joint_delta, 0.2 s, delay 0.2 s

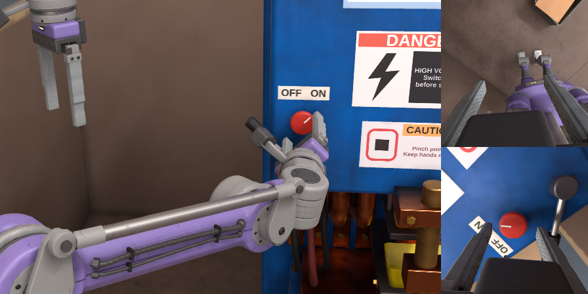R joints -4 18 93 98 41 34, 679 28 1247, 71 71 0, -50 50 -70, 60. L joints -3 2 32 0 83 3, 310 164 1342, 0 0 -100, 0 -100 0, 80. Torso joints 294. Camera -74 -723 1695, 55 72 -41, 79 -61 -2

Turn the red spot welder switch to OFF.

R496507497501495498500 L501500500500500499500
